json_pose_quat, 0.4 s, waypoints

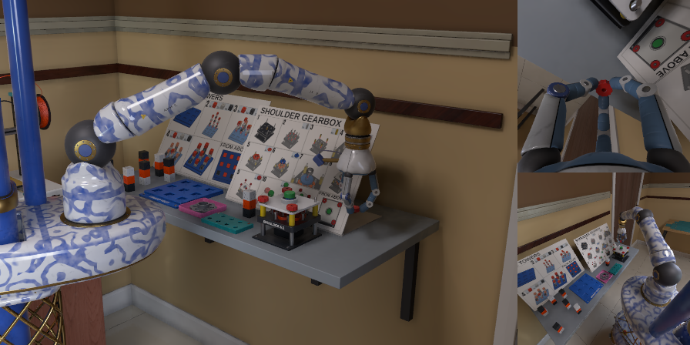R 642 -198 92, 0 0 -100, 86 51 0, 21, tips 0 -18 146, 16 9 146, -16 9 146. Base. Camera -137 -1352 583, 40 87 -28, 91 -41 0
{"arm": {"position": [0.642, -0.198, 0.092], "rotation": [0.001, 0.497, 0.868, -0.001], "gripper": 0.021, "thumb": [0.000, -0.018, 0.146], "index": [0.016, 0.009, 0.146], "middle": [-0.016, 0.009, 0.146]}, "base": [0.000, 0.000, 0.000]}

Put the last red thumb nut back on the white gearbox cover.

{"arm": {"position": [0.622, -0.179, 0.117], "rotation": [-0.001, 0.100, 0.995, -0.002], "gripper": 0.006, "thumb": [0.000, -0.007, 0.141], "index": [0.001, 0.001, 0.138], "middle": [-0.002, 0.002, 0.138]}}
